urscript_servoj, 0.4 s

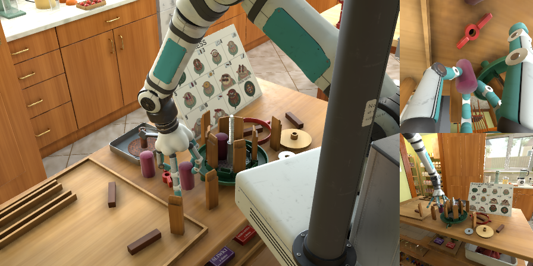R joints -27 49 100 -17 42 144, 521 182 87, -7 -25 -97, -23 -94 26, 36, tips 0 -27 146, 106 -35 134, 15 21 146, -15 21 146, -105 -34 136. Torso joints 830. Base. Camera -372 504 847, 77 -32 -56, -40 -92 -3
servoj([-0.4709, 0.8557, 1.7473, -0.2904, 0.7318, 2.5209])
rq_move(196)
set_thumb([0.000, -0.027, 0.146])
set_index([0.106, -0.035, 0.134])
set_middle([0.015, 0.021, 0.146])
set_ring([-0.015, 0.021, 0.146])
set_little([-0.105, -0.034, 0.136])
set_torso([0.830])
set_base([0.000, 0.000, 0.0000])

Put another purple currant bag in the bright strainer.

servoj([-0.4536, 0.6241, 1.8485, -0.2960, 0.8305, 2.3498])
rq_move(221)
set_thumb([0.000, -0.015, 0.140])
set_index([0.097, -0.032, 0.142])
set_middle([0.009, 0.012, 0.142])
set_ring([-0.009, 0.012, 0.142])
set_little([-0.096, -0.032, 0.142])
